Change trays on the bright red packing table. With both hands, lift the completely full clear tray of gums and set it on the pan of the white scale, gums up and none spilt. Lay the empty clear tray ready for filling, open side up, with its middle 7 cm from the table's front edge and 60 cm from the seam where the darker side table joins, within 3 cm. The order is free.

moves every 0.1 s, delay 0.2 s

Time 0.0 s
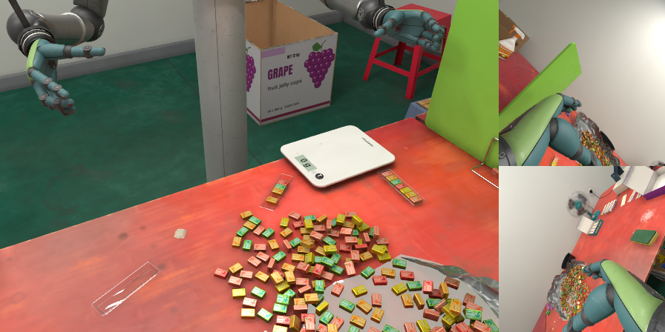C536 R427585428595502470470530409096t515488623i521606624m504606625r487607622l472604602e389604546 L581587480462499407409517537096t515512623i521394624m504394625r487393622l472396602e554598614

hold
Lm500502500
Li498500500m500519499r500511501l500502501
Li496500500m500544485r500542494l502524507
Li495500500m502555462r502564467l506554496
Lm502541456r503551448l507561468
Li498500500m502518469r502524456l505539455
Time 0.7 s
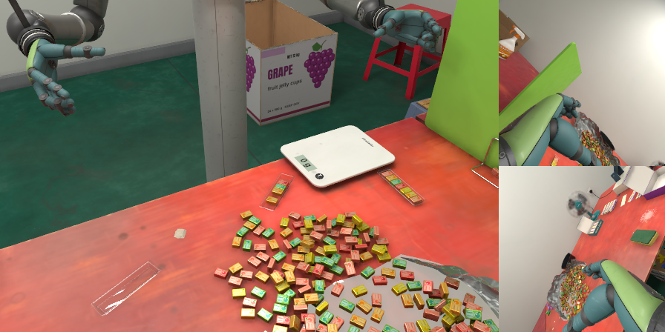C536 R427585428595502470470530409096t515488623i521606624m504606625r487607622l472604602e389604546 L581587480462499407409517537086t515512623i518395624m504427618r487422620l473410608e554598614

Lr501504479l501511465
Lm500501493l500499483
Lr500500498
Rm500498500 Lr500499496l501500497
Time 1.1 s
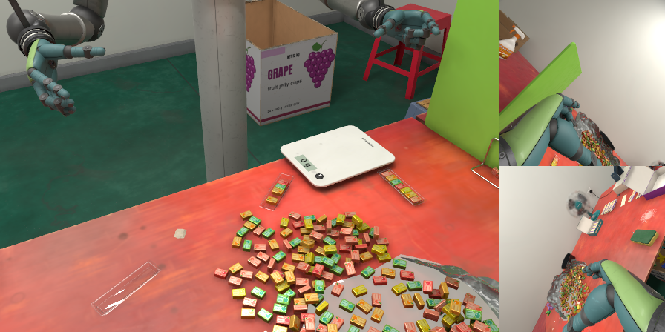C536 R427585428595502470470530409096t515488623i521606624m504606625r487607622l472604602e389604546 L581587480462499407409517537072t515512623i516395624m506456579r490461571l478461564e554598614

Ri498500500m500481499r500489501l500498501 Lr500499496
Ri496500500m500456485r500458494l502476507 Lr500500498
Ri495500500m502445462r502437467l506446496 Lr500500499
Rm502458456r503449447l507439468
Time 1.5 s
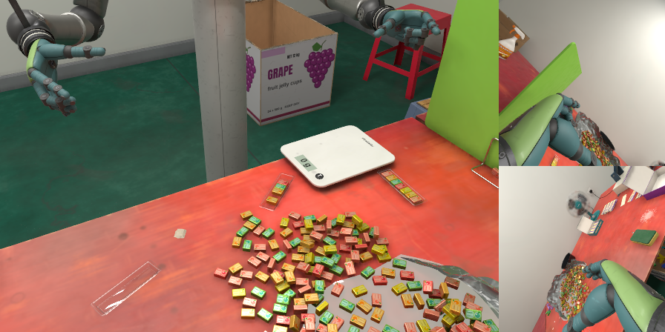C536 R427585428595502470470530409096t515488623i520606624m504594625r487600622l472602603e389604546 L581587480462499407409517537072t515512623i516395624m506456575r490460567l479461560e554598614

Ri498500500m502482469r502476456l505461455
Rr501496479l501489465
Rm500499494l500501483
Rm500500495r500500498
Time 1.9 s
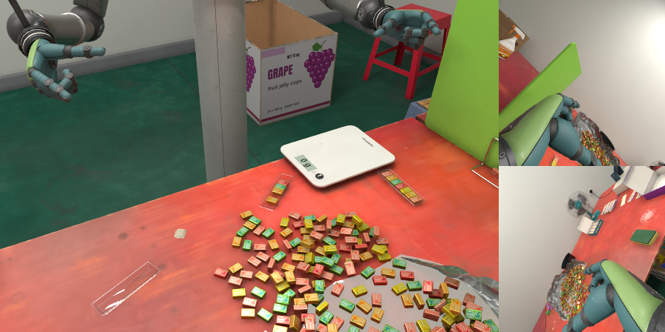C536 R427585428595502469470530409071t515488623i516604624m506544580r490540572l479538570e389604546 L581587480462499407409517537072t515512623i516395624m506456575r490460566l479461560e554598614

R501504497499499502500r500501496l501500497 L494501497500501497500t500494501i500505501
R503510493497498506500 L484503492500501493500t500489501i500511501
R505516488496497510500r500500498 L476506488500502490500t500489501i500511501
R506521484495496513500r500500499 L470507485500503487500t500490500i499512496
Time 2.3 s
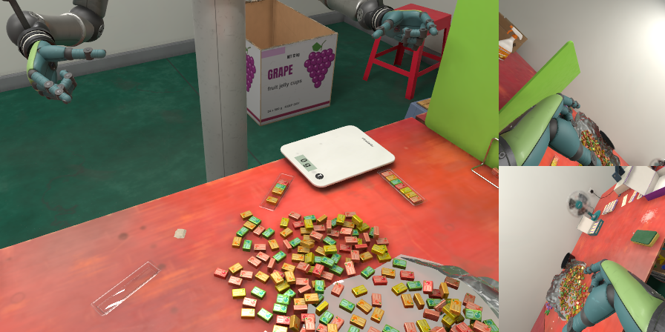C536 R427586427595504470470528409072t515488623i516605624m506544575r490540568l479539560e389604546 L579587479461501408410520538067t515509624i516398625m506456575r490460566l479461560e554598614

R507527482494496514500 L467507483500503484500t500490494i499513487
R508531481494495516500 L464507482500503482500t500488486i501513483
R508532481494494517500 L463508482500504482500t501488486i501505493
R508532480494494517500 L463508481500504482500t500489497i501508500m500500498r500500498l500500498
